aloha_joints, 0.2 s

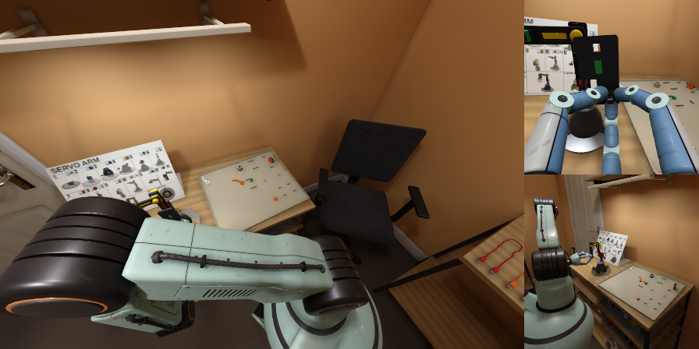R joints -49 48 130 -99 92 -64, 415 136 992, 85 -53 -4, -49 -76 -41, 8, tips 0 -14 145, 10 6 145, -10 5 143. Torso joints 302. Base. Head -48 48. Camera 23 151 1553, 45 -50 -74, -74 -67 0
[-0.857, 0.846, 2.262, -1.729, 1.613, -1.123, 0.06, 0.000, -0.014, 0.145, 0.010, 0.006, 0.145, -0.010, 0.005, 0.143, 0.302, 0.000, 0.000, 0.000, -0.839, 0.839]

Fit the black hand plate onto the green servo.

[-0.884, 0.873, 2.230, -1.810, 1.653, -1.119, 0.00, 0.000, -0.004, 0.140, 0.006, 0.002, 0.144, -0.004, -0.003, 0.139, 0.302, 0.000, 0.000, 0.000, -0.839, 0.839]
